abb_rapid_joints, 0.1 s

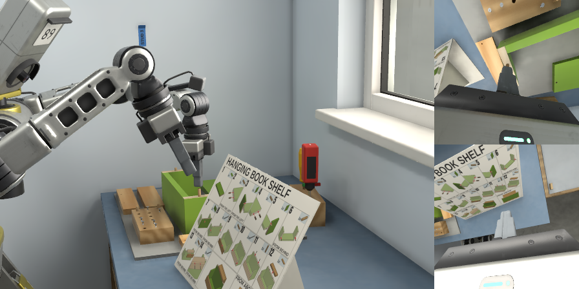R joints 136 84 -103 95 -87 98 11, 417 -480 332, 42 0 -91, 0 -100 0, 0. L joints 104 6 -107 65 109 -82 26, 522 11 160, 1 -1 -100, 49 87 0, 0. Torso joints 357. Base. Camera 246 -1538 613, 20 95 -22, 98 -21 -3
T_ROB_R: MoveAbsJ [136.0,83.5,-103.0,94.7,-86.9,98.0,11.0], vmax, fine, tool0;
T_ROB_R: g_MoveTo 0.0;
T_ROB_L: MoveAbsJ [104.2,6.5,-106.7,64.9,108.8,-82.1,26.0], vmax, fine, tool0;
T_ROB_L: g_MoveTo 0.0;
Set_torso [357.1];
Set_base [0.0,0.0,0.0];

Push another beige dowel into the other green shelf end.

T_ROB_L: MoveAbsJ [103.7,6.7,-106.9,65.6,108.3,-81.4,26.4], vmax, fine, tool0;
